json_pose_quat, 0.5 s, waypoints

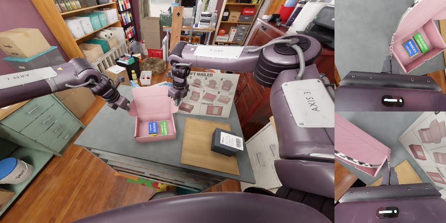R 577 -135 191, 0 2 -100, 58 -81 -2, 2. L 579 147 190, 25 -22 -94, -63 -78 2, 2. Base. Head -9 49. Camera 134 -11 646, 65 -10 -75, -15 -99 0
{"right": {"position": [0.577, -0.135, 0.191], "rotation": [0.009, -0.952, -0.306, -0.002], "gripper": 0.002}, "left": {"position": [0.579, 0.147, 0.190], "rotation": [0.064, 0.929, -0.329, 0.155], "gripper": 0.002}, "base": [0.000, 0.000, 0.000], "head": [-0.148, 0.851]}

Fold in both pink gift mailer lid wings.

{"right": {"position": [0.531, -0.101, 0.171], "rotation": [0.002, -0.988, 0.045, -0.147], "gripper": 0.000}, "left": {"position": [0.531, 0.109, 0.168], "rotation": [0.003, 0.951, 0.015, 0.309], "gripper": 0.000}}
